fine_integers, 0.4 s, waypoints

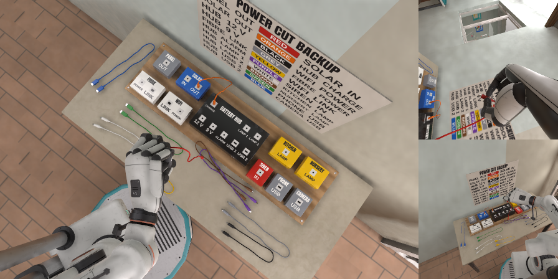R 482 194 489, 71 30 -63, 7 87 49, 0, tips 25 52 155, 27 78 157, 9 64 89, -14 61 79, -31 59 72. Base. Camera 529 49 1277, 7 13 -99, 86 -51 0
48183,19387,48877,3351,22987,5624,0,2463,5208,15527,2660,7798,15744,943,6385,8918,-1417,6123,7928,-3092,5930,7182,0,0,0

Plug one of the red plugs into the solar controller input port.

48168,19397,48892,3349,22984,5622,0,2559,6116,15087,2786,6987,15320,944,6394,8920,-1440,6166,7895,-3029,5927,7182,0,0,0
